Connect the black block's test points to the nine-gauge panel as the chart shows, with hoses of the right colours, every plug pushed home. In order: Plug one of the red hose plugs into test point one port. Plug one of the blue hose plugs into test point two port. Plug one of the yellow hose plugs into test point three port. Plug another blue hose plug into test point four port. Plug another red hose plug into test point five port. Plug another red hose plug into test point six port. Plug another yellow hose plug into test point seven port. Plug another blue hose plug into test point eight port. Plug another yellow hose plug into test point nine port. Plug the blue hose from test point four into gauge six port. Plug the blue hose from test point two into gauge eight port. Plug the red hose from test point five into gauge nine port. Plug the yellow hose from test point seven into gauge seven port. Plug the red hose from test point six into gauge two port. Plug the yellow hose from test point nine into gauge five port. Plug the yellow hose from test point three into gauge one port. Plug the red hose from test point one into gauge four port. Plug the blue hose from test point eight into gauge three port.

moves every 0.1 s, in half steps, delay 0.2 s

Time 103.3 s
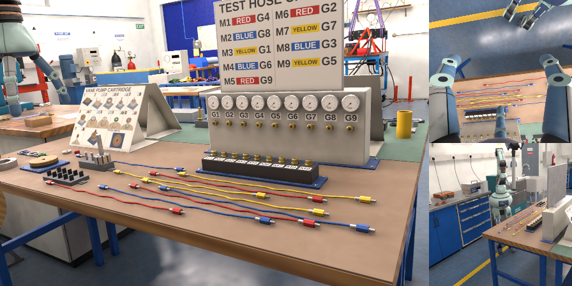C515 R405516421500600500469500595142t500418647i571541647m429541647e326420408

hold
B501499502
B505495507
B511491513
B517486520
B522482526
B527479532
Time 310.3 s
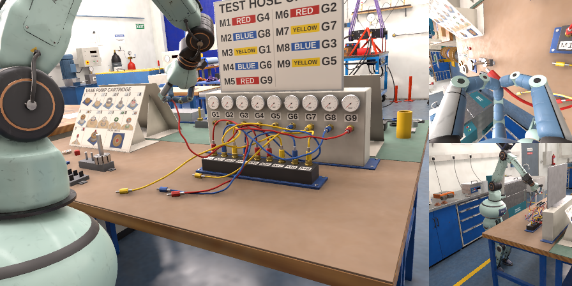C515 R466532518457570557516568428002t500491630i510501634m491501634e448433433

R540512532498536510500m515496490
R543518531498536510500
R542522528500536509500
R543530526500536509500
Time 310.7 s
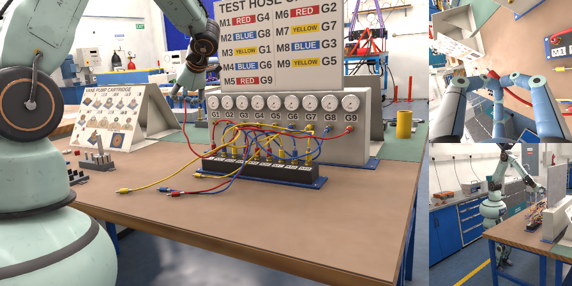C515 R476535526468568566491567426002t500491630i509501634m491501635e450436436

R543534526499536511500
R545538527499538511500
R546540525498536508500
R546544525498536508500
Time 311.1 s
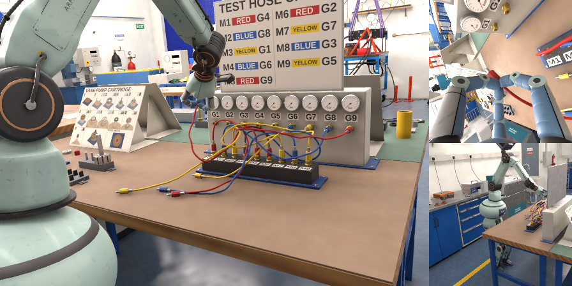C515 R486542532482566573466565432002t500491630i509501634m491501635e454440440

R544546529499536511500
R538546533500534509500
R530548536498530508500
R518546537499526506500
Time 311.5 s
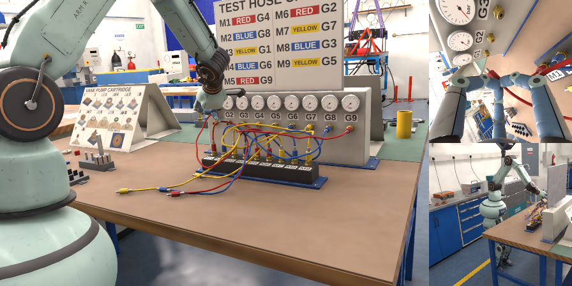C515 R496552538496566575444561443002t500491630i509501634m491501635e459447447

R511544538500522504500
R503538537499514502500
R499534535
R497522521502502501500
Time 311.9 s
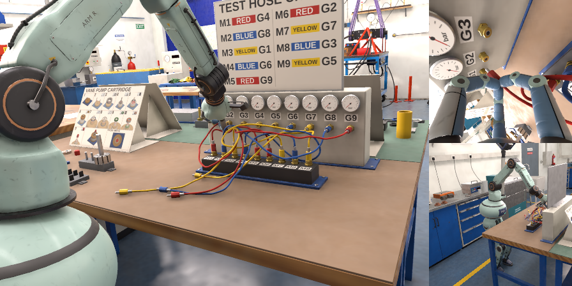C515 R499561546505567574434558452002t500491630i509501634m491501635e460455454

R498508508
hold
hold
hold
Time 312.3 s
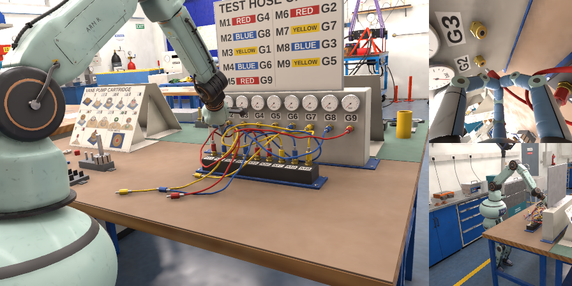C515 R499564549505567574433558453002t500491630i509501634m491501635e461457456

R507498503497500501500
R514496509495500502500
R513498510497500503500
R509502509
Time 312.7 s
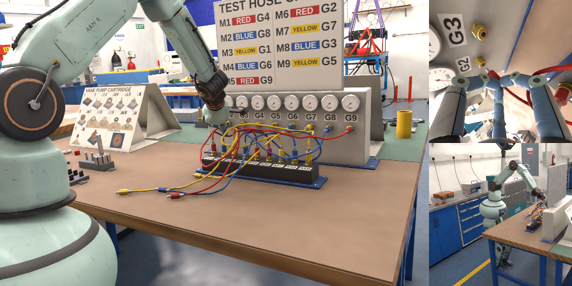C515 R500564549505568573433556452002t500491630i509501634m491501635e461458456

R505502509
R502502510
R502500510500500500500
R505500509
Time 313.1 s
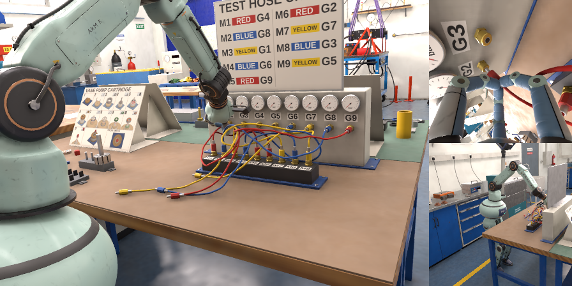C515 R502564551504569573432555452002t500491630i509501634m491501635e462459457

R504500506
hold
R503500503
hold
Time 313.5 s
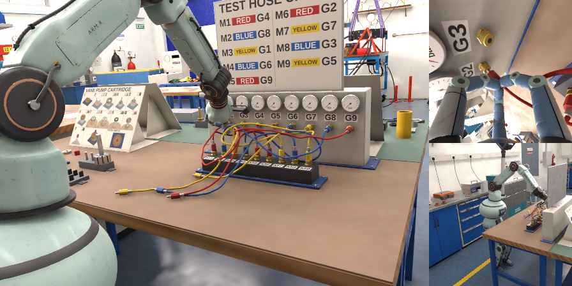C515 R502564552504569572432555451002t500491630i509502634m491501635e462460457

hold
R506500507
R510500511
R511502514
R512500517
R513500519
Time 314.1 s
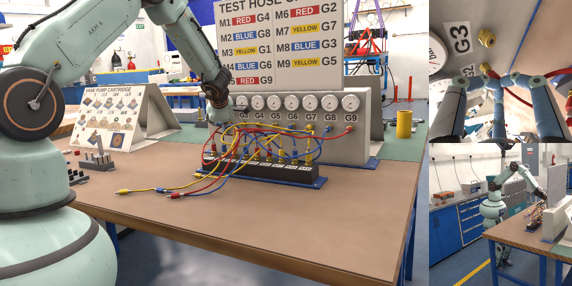C515 R503564553504569572432555451002t500492630i509502634m491502635e462461458

R513502519
R512502517500502500500t500502499
R509504515
R504504506
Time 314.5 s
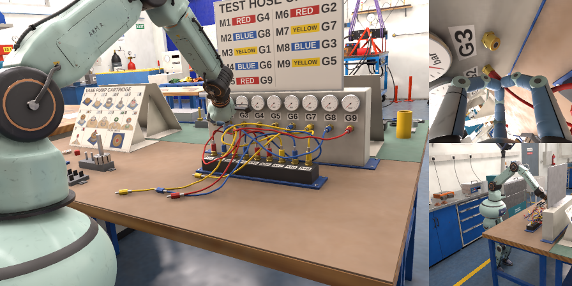C515 R504564554504569572432555451002t500493629i510504634m491504634e463462459

R500504500
R498504499
R500502500
hold
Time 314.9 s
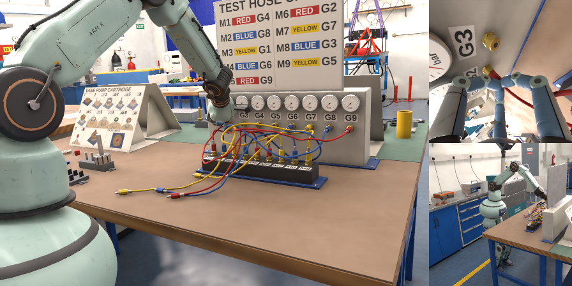C515 R503564554504569572432555452002t500493630i509503634m491503634e462461458

hold
Rt500501499i488496491m513496491
Rt500497501i495500495m505500495
Rt500492502i503505497m496505497
Rt500490503i506507499m493507499
Rt500490503i507507499m493508499
Rt500492503i506506500m495505500
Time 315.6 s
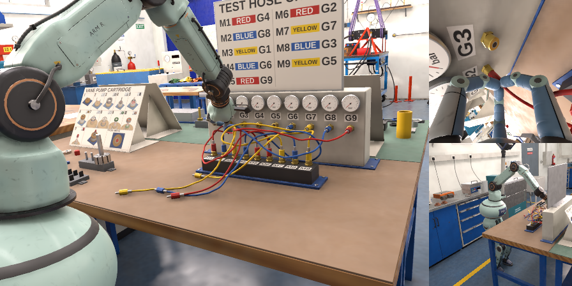C515 R504564554504569572432555452007t500488630i511504632m489504632e462461458

Rt500498501i505504500m498502500
Rt500501500
hold
Ri500500501m501499500
